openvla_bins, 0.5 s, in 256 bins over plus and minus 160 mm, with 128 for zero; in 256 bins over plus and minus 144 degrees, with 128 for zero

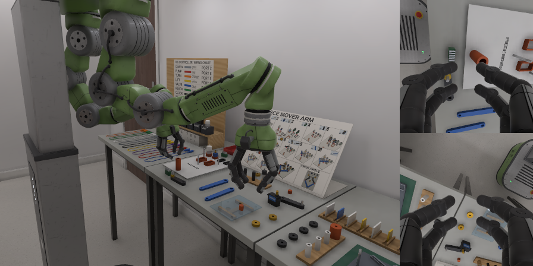R 129 122 668, -2 97 25, -90 -13 42, 30, tips 18 -23 146, 18 23 147, -18 23 147, -18 -23 147. L -117 85 1164, 15 91 39, 74 -36 56, 25, tips 18 21 147, 18 -21 147, -18 -21 147, -18 21 146. Base. Camera 480, 2 -97 -25

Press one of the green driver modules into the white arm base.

128 128 128 128 128 128 60 128 128 128 128 128 128 128 128 128 128 128 128 122 161 128 128 131 128 51 128 128 128 128 128 128 128 128 128 128 128 128 128 128 128
